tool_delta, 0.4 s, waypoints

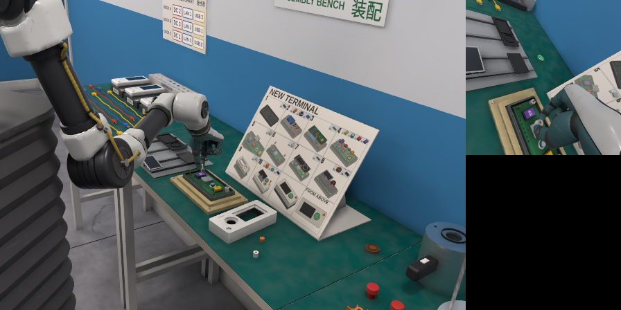R -61 544 1149, 0 100 0, 35 0 94, 1, tips 16 35 124, 16 57 125, 6 44 68, -10 41 61, -21 40 55. Base. Camera 625, 2 41 91, 100 -5 0

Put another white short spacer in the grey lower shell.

R545524514500500492499t500504499i501496499m500500501r500500500l500500500 B499500500
